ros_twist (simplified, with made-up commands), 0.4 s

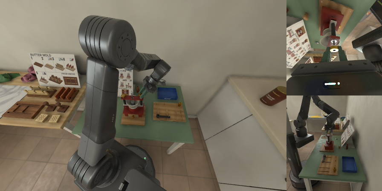R 88 -442 266, 42 42 -81, -71 71 0, 26. Base. Head -61 50. Camera -134 -70 776, 31 -56 -77, -88 -48 0

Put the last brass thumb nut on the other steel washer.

twist: {linear: {x: 0.000, y: 0.001, z: -0.005}, angular: {x: 0.00, y: 0.00, z: 0.00}}
gripper: {position: 0.000}
cmd_vel: {linear: {x: 0.000, y: 0.000}, angular: {z: 0.000}}
head: {pan: 0.00, tilt: 0.00}
